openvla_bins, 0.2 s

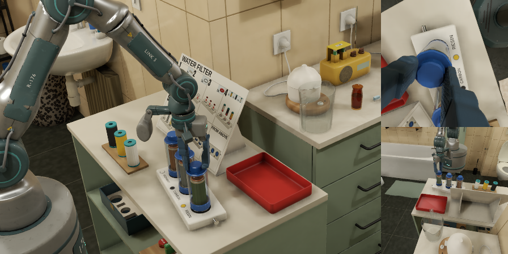R -3 104 1565, 10 86 50, -98 -1 20, 37. Base. Camera 1838, -10 -86 -50

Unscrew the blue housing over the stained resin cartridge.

129 131 122 120 51 83 77 128 128 128
